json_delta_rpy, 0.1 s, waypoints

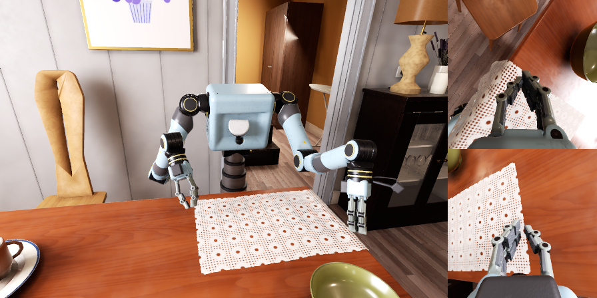R 535 -268 55, 60 22 -77, -11 -93 -35, 9. L 727 206 56, 43 -13 -89, 53 -76 37, 0. Camera 1190 -276 527, -91 16 -38, 17 99 2

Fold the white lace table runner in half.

{"right": {"position": {"x": -13.8, "y": 64.9, "z": -7.4}, "rotation": {"roll": 3.1, "pitch": 0.7, "yaw": 4.5}, "grip": 0.00}, "left": {"position": {"x": 2.3, "y": 0.7, "z": -1.2}, "rotation": {"roll": 4.6, "pitch": -0.9, "yaw": -9.9}}}
